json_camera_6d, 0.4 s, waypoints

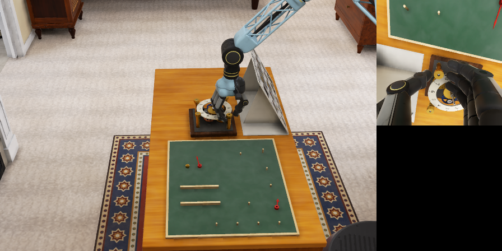R 167 -53 1869, 1 79 61, -98 13 -14, 33, tips 0 -29 176, 30 26 178, 0 27 178, -30 27 178. Camera 1205, -1 -79 -61
{"arm": {"position": [0.167, -0.053, 1.869], "rotation": [0.192, 0.596, -0.780, -0.981, 0.127, -0.144], "gripper": 0.033, "thumb": [0.000, -0.029, 0.176], "index": [0.030, 0.026, 0.178], "middle": [0.000, 0.027, 0.178], "ring": [-0.030, 0.027, 0.178]}}

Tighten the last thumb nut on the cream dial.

{"arm": {"position": [0.167, -0.053, 1.870], "rotation": [0.802, 0.358, -0.477, -0.597, 0.491, -0.634], "gripper": 0.034, "thumb": [0.000, -0.030, 0.175], "index": [0.030, 0.027, 0.178], "middle": [0.000, 0.028, 0.178], "ring": [-0.030, 0.027, 0.178]}}
